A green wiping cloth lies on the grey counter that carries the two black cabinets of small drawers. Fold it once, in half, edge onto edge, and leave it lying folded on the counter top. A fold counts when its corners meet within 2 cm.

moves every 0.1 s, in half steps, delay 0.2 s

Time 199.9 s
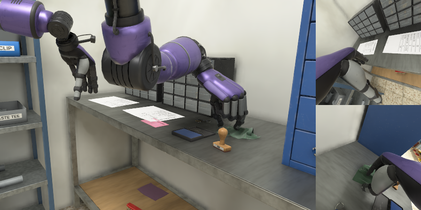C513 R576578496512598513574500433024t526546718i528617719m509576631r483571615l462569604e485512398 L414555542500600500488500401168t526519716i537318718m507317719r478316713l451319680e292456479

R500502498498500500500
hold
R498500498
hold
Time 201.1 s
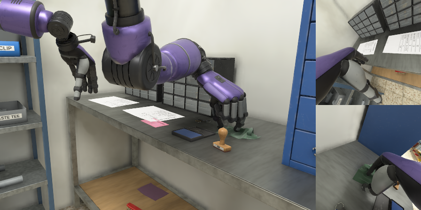C513 R577580496512599512574499433025t526546718i527618720m511577630r483571615l462569604e485512399 L414555542500600500488500401168t526519716i537318718m507317719r478316713l451319680e292456479

Rt501499500
R501506496
Rt501499500
R501506496500500498500t501504500i500496499m500500498r500500498l501500498
Rt501508499i501491498m500499494r500500495l501501495
Rt501513497i501488497r500500495
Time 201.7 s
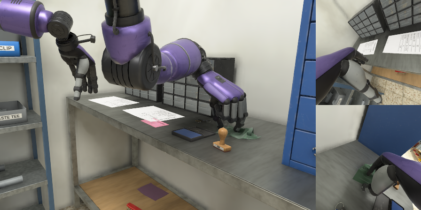C513 R577580496512599512574500433024t526547717i527618719m511577630r483571615l462569604e485512399 L414555542500600500488500401168t526519716i537318718m507317719r478316713l451319680e292456479

R501508496t501510498m500500494r500500495l501501496
Rt499493502i498507502m500500504r499500504l500500503
Rt499491503m500500507r499500506l500499505
Rt500496501i499502501m500500504r500500503l500499503
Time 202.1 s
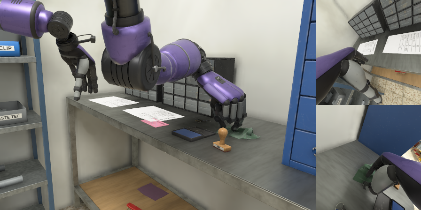C513 R577580496512598513574500433009t527557715i528609717m511576624r483571610l463570600e485512398 L414555542500600500488500401168t526519716i537318718m507317719r478316713l451319680e292456479

R496508497t500504499i500492498m500500495r500501495l501500496
R498510498t500506499i501490498r500500495
Rm500500494r500500495l501501496
R501508494t501509498i501493498m500500494r500501495l501501496
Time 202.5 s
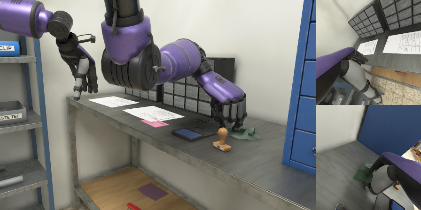C513 R576580496512598513574500433009t527556716i527607717m511575623r483571610l463569600e485512398 L414555542500600500488500401168t526519716i537318718m507317719r478316713l451319680e292456479

Ri500495499m500500495r500501495l501501496
Rt500504499i500498500m500500495r500501495l501501496
Rt499500501i499502501m500500495r500501495l500501496
Ri500501501m500500495r499501495l500501496
